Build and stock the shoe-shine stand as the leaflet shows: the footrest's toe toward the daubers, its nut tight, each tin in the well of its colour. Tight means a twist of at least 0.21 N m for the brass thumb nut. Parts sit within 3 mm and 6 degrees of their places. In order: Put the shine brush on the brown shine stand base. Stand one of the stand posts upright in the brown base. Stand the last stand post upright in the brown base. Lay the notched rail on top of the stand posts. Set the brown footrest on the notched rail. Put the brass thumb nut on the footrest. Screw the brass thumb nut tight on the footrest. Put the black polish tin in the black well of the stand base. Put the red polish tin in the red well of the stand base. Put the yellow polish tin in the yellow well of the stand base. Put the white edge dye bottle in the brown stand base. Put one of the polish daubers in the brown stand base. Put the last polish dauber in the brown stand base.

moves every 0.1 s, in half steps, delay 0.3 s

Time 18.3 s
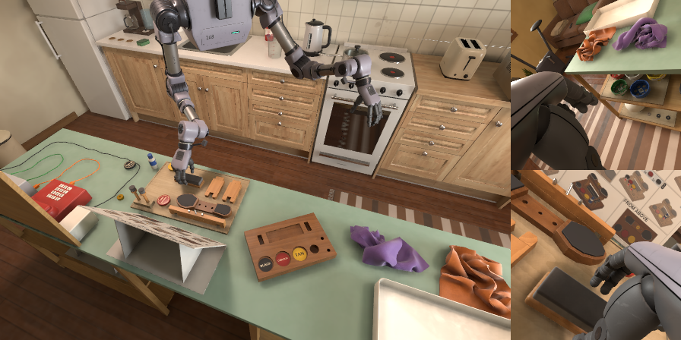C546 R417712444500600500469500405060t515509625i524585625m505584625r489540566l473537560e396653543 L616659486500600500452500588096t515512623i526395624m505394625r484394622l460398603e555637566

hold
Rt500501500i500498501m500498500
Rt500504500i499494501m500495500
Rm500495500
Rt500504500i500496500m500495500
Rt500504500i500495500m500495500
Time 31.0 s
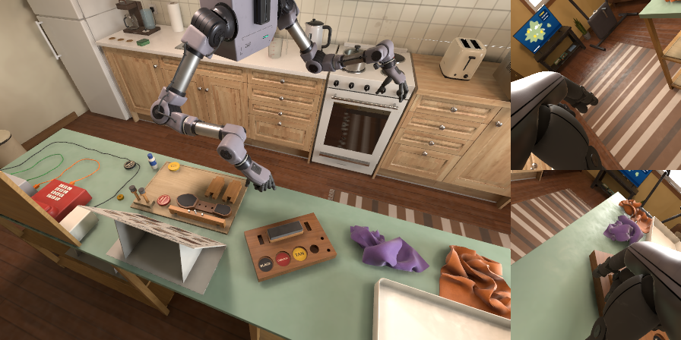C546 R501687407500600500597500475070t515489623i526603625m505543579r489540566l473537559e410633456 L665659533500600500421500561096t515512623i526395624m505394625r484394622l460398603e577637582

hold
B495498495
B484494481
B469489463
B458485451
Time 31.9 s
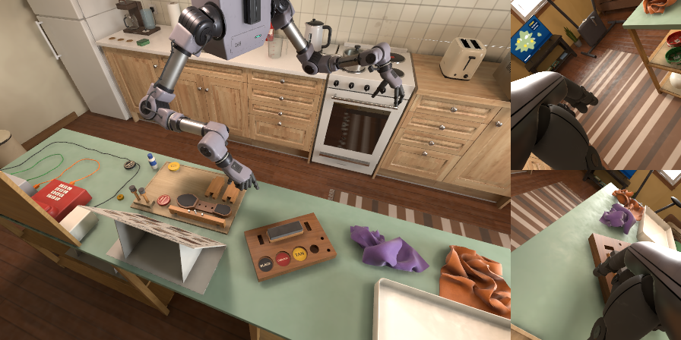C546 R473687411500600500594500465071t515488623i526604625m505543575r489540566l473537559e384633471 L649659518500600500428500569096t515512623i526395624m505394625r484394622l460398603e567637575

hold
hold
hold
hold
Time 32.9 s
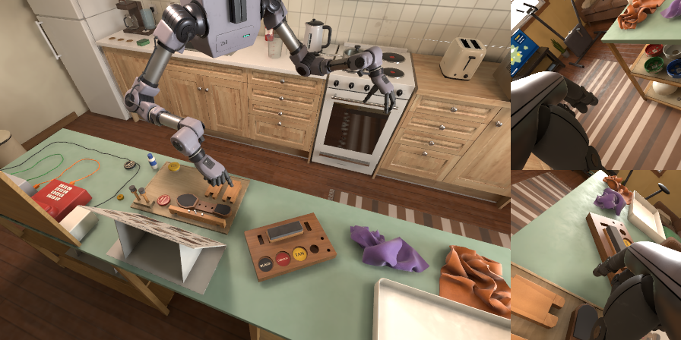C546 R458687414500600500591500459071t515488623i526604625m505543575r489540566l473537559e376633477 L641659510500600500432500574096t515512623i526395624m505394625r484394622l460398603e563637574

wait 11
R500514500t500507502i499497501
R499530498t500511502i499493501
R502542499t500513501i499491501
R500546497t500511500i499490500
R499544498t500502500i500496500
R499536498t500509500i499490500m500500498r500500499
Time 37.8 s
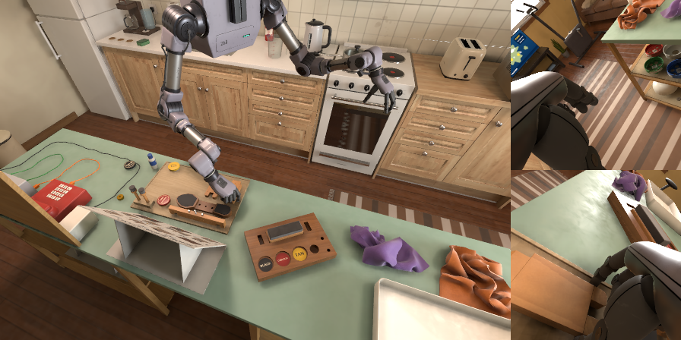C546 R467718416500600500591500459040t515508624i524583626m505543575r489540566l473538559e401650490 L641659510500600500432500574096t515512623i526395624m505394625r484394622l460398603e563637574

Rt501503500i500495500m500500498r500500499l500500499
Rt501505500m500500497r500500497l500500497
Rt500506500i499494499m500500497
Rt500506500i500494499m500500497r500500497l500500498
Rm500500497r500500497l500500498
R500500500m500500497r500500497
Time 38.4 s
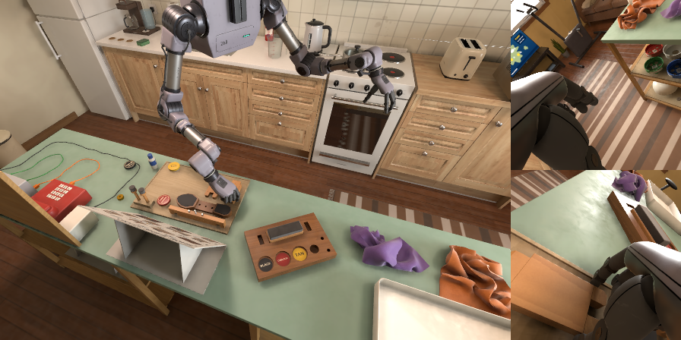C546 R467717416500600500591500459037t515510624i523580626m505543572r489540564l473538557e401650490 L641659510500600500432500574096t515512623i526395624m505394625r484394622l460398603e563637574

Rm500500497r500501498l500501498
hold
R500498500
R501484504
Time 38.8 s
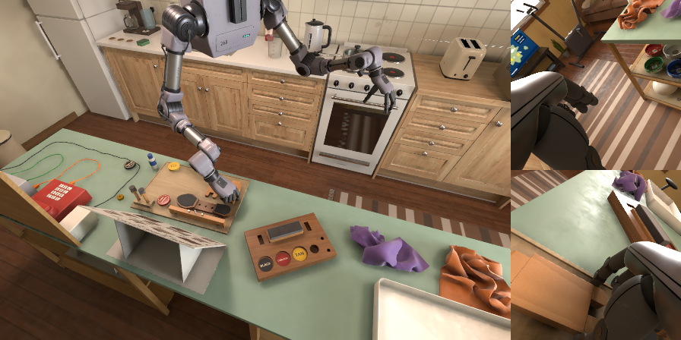C546 R467718416500600500591500459036t515510625i523579625m505543569r489540561l473538555e401650490 L641659510500600500432500574096t515512623i526395624m505394625r484394622l460398603e563637574

R503470508
R504458512
R505452516
R506448525
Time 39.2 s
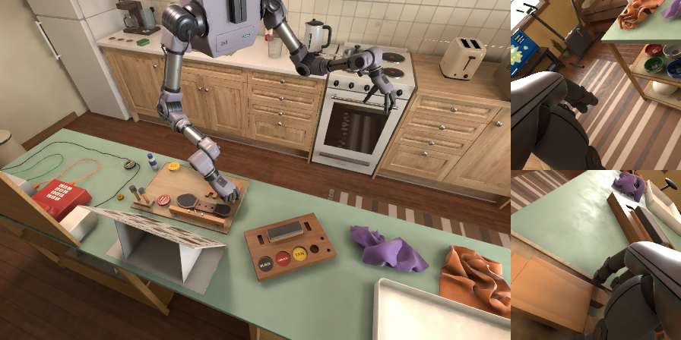C546 R467714417500600500591500459036t514510625i523579625m505543567r488541560l473539554e400649490 L641659510500600500432500574096t515512623i526395624m505394625r484394622l460398603e563637574

R510444535
R514444547
R519442553
R518436551
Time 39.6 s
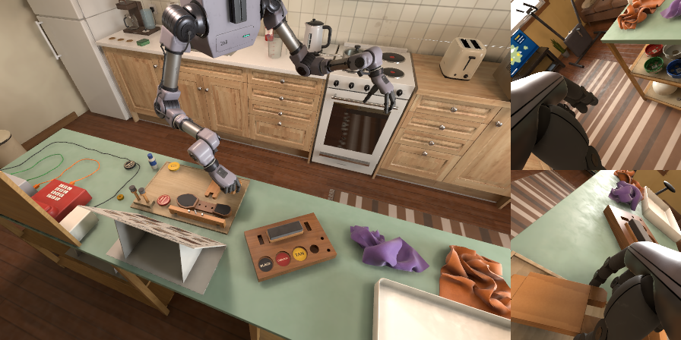C546 R468704422500600500591500459036t514510625i523579625m505543567r488541560l473539554e396648494 L641659510500600500432500574096t515512623i526395624m505394625r484394622l460398603e563637574

R518426539500502500500
R519430496500516500500
R525442450500532500500
R526460417500540500500
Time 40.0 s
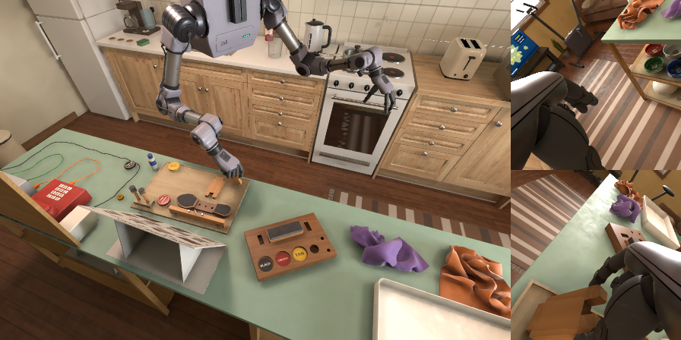C546 R472690432500600500591500458036t514510625i523579625m505543567r488541560l473539554e397649502 L641659510500600500432500574096t515512623i526395624m505394625r484394622l460398603e563637574

R526472410500540500500
R523480409500540500500
R523480412500540500500
R521482416500538500500
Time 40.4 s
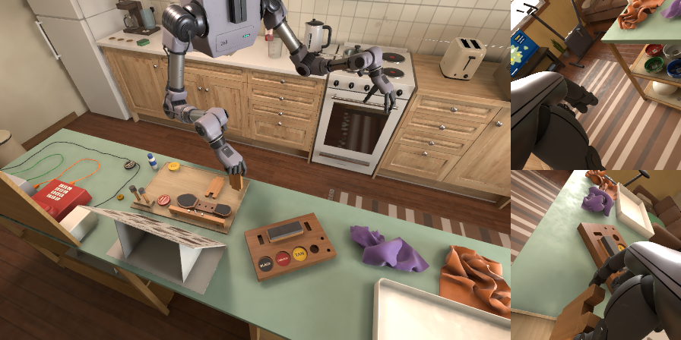C546 R476682421500600500580500440036t514510625i523579625m505543567r488541560l473539554e405652497 L641659510500600500432500574096t515512623i526395624m505394625r484394622l460398603e563637574

R521484423498534501500
R520484426498534501500
R520484429498532501500
R518486433498530501500
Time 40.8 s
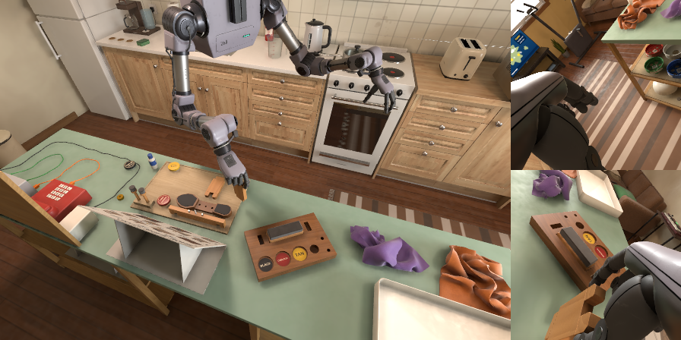C546 R481677402500600501558500419036t514510625i523579625m505543567r488541560l473539554e420652483 L641659510500600500432500574096t515512623i526395624m505394625r484394622l460398603e563637574

R514488438498526501500
R513488443498524501500
R513488446498524501500
R513490453500522500500
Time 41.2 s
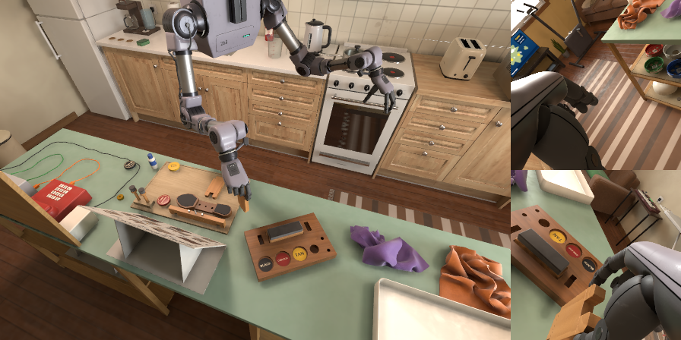C546 R485674388500600501540500408036t514510625i523579625m505543567r488541560l473539554e431650474 L641659510500600500432500574096t515512623i526395624m505394625r484394622l460398603e563637574

R511490457500520500500
R511490460498518501500
R510492466498516501500
R505496479
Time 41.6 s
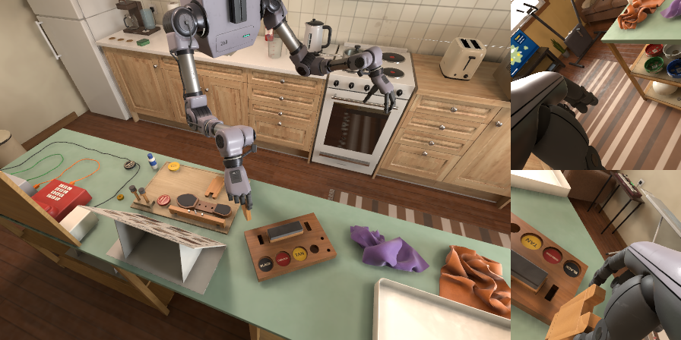C546 R487672378500600501524501403036t514510625i523579625m505543567r488541560l473539554e439646467 L641659510500600500432500574096t515512623i526395624m505394625r484394622l460398603e563637574

hold
hold
hold
R516512491498500501500t502508499i499493499m500501499r500501499
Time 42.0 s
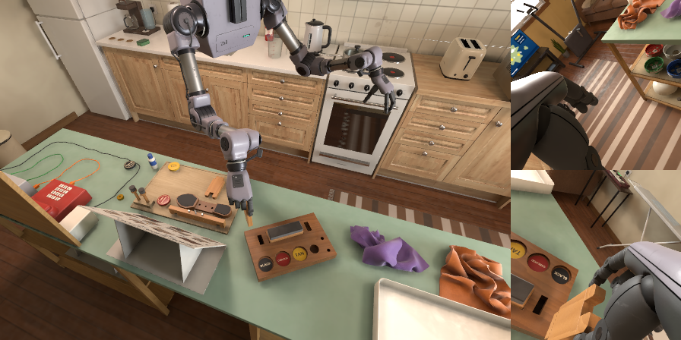C546 R488671373500600500517500402036t514510625i523579625m505543567r488541560l473539554e443644464 L641659510500600500432500574096t515512623i526395624m505394625r484394622l460398603e563637574

R530526480t502514498i499487498l500501499
R543536474497502502500t502519498i498481497m500501498r500501498l500501498
R546538472t502519498m500501498r500501498
R544538473497500502500t502520498i498480497m500501498r500501498l500501498
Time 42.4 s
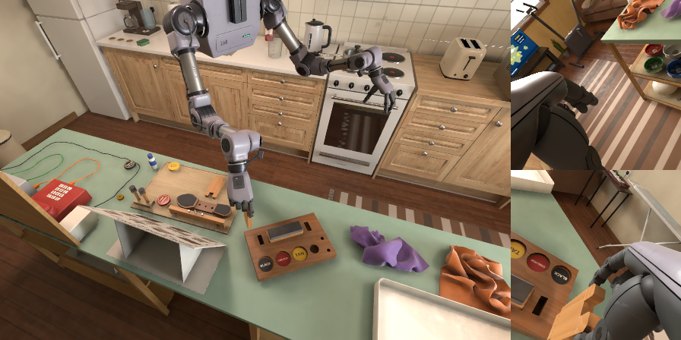C546 R490673372499600500517500402036t515511624i523579625m505544566r488542559l473539554e444644464 L640659510500600500432500574096t515512623i526395624m505394625r484394622l460398603e563637574

R538532477497500502500m500500498
R524532485i498481496r500500499
R514528492
R505518496
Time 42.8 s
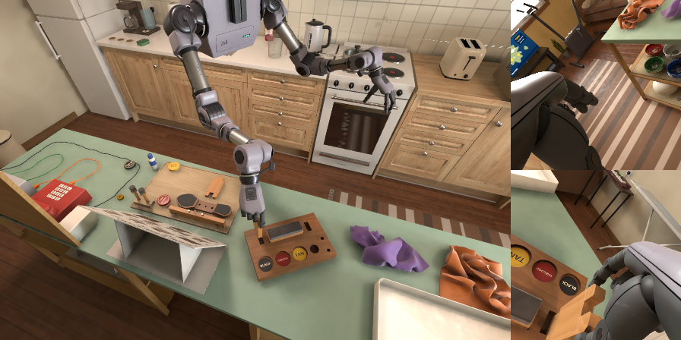C546 R500681366497600498517499401035t514511624i523578626m505545564r488543557l472540551e455639460 L641659510500600500432500574096t515512623i526395624m505394625r484394622l460398603e563637574

hold
hold
hold
Rt504520497
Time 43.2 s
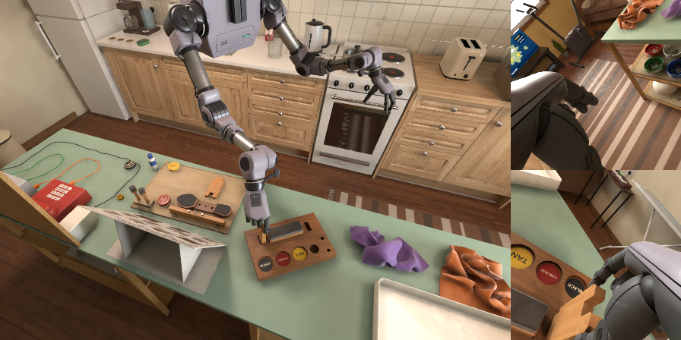C546 R502685365497600498517498401035t514511624i523578626m505545563r488543556l472540551e457637460 L641659510500600500432500574096t515512623i526395624m505394625r484394622l460398603e563637574

R498500501498502501500
R498500501497504502500
R498504501
R500508500
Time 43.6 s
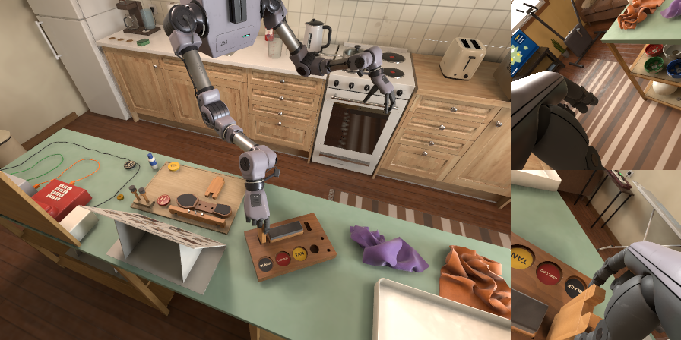C546 R502685365497600497516498401035t514511624i523578626m505545563r488543556l472540551e457638460 L641659510500600500432500574096t515512623i526395624m505394625r484394622l460398603e563637574

R499512498
R500512500
R500512500
R500512500
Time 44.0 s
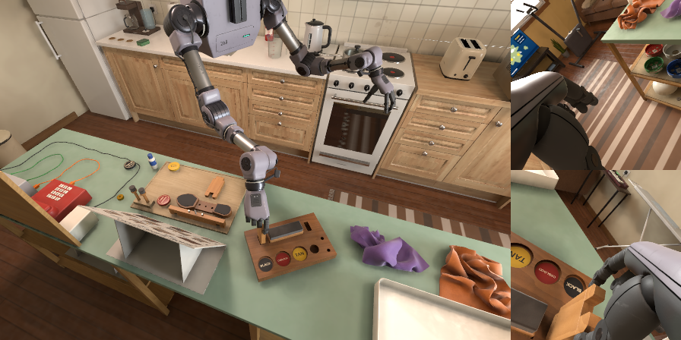C546 R501687365496600496515497401035t514511624i523578626m505545563r488543556l472540551e457638460 L641659510500600500432500574096t515512623i526395624m505394625r484394622l460398603e563637574

R500512500
R500510500
R500510500
R500510500
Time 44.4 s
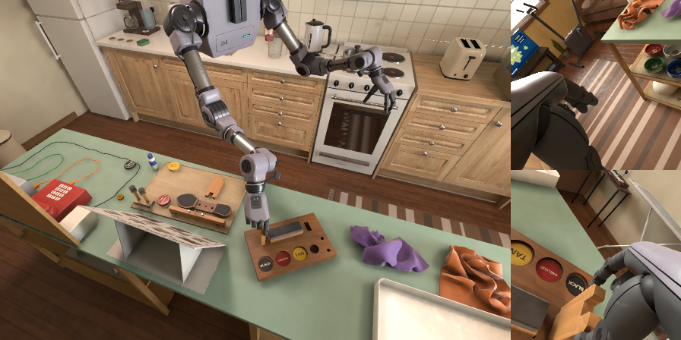C546 R501689365496600496515497401035t514511624i523578626m505545563r488543556l472540551e457638460 L641659510500600500432500574096t515512623i526395624m505394625r484394622l460398603e563637574

R500508500
hold
hold
Rt502510500i499490499
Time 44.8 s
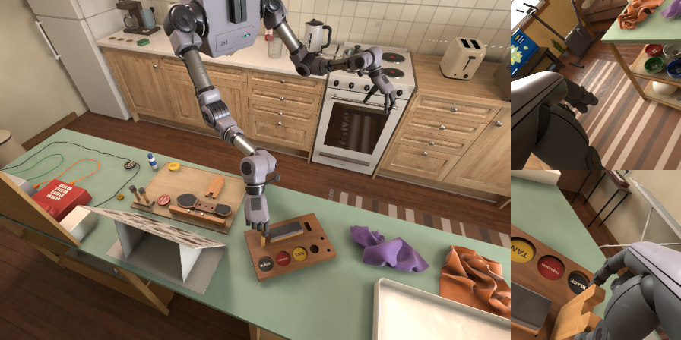C546 R501691364496600496515497401035t514511624i523578626m505545563r488543556l472540551e458637460 L641659510500600500432500574096t515512623i526395624m505394625r484394622l460398603e563637574

Rt500501500i500500501
Rt500499500i500501500
hold
Rt500499500i500500499
Ri500501500
Rt500495500i500505500m500500501
Rt501494500i501509500m500499505r500498504l500498504
Rt501496500i501506500m500500506r500499505l501497505
Rt501500500i500502500m500500506r500499505l501498506
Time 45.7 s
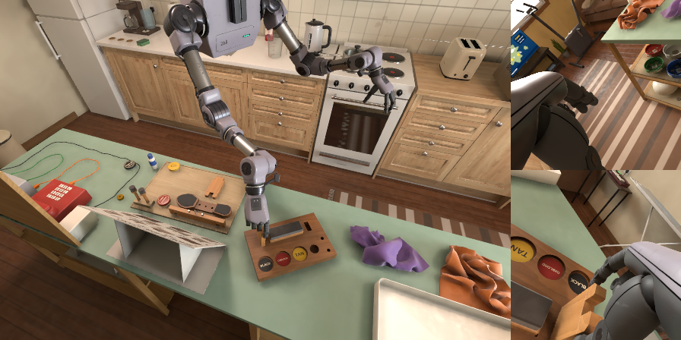C546 R501691365496600496515497401040t514509624i524581626m505545563r488543556l472540551e458637460 L641659510500600500432500574096t515512623i526395624m505394625r484394622l460398603e563637574

R500486500t500501500m500500506r500499505l500499504
R500464500r500499505l500500503
R491448509500494500500m500500503
R474448526501484502500
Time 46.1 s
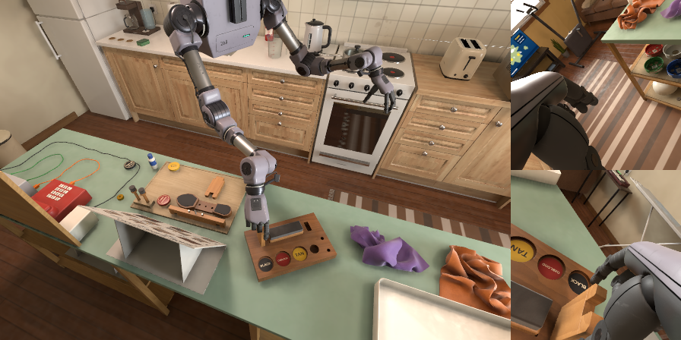C546 R501691365496600496515497401046t515505624i524588626m505544571r489541563l473537558e458638460 L641659510500600500432500574096t515512623i526395624m505394625r484394622l460398603e563637574

R452468552503468500500
R430494580504454499500
R414514597504444499500
R411522602504440499500
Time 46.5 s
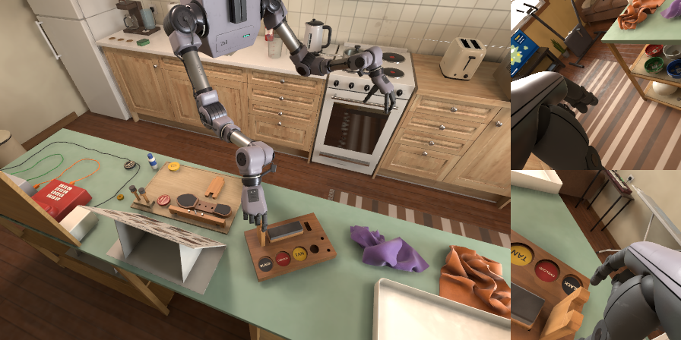C546 R498681368496600496522497403046t515505624i524588626m505544574r489540566l473538559e454640462 L641659510500600500432500574096t515512623i526395624m505394625r484394622l460398603e563637574

R413520598504440499500
R416518595506442498500
R421518592506444498500
R428518582506450498500
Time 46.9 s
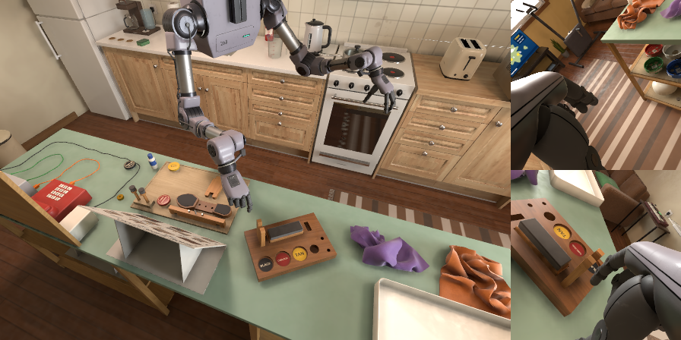C546 R481684387498600497558498418046t515505624i524588626m505544574r489540566l473538559e428650473 L641659510500600500432500574096t515512623i526395624m505394625r484394622l460398603e563637574

R438516572505456496500
R446512562505462496500
R462508543504474499500
R481506521
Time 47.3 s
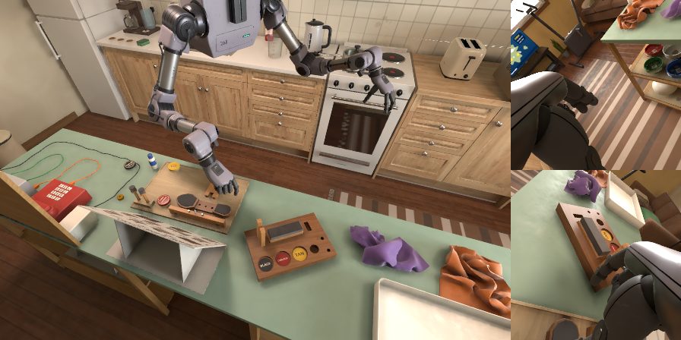C546 R464687407499600498586500449046t515505624i524587626m505544574r489540566l473538559e388642479 L641659510500600500432500574096t515512623i526395624m505394625r484394622l460398603e563637574

R496504505502496499500
hold
R499500498
B497498500
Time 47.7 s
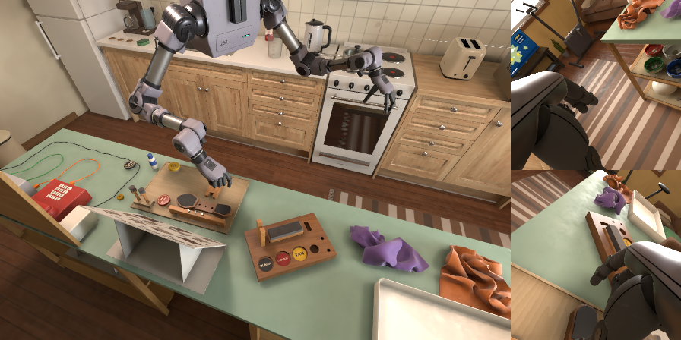C546 R460688413500600500591500459046t515505624i524587626m505544574r489540566l473538559e379635478 L641659510500600500432500574096t515512623i526395624m505394625r484394622l460398603e563637574

B486492501
B472484501
B462478501
B459476501
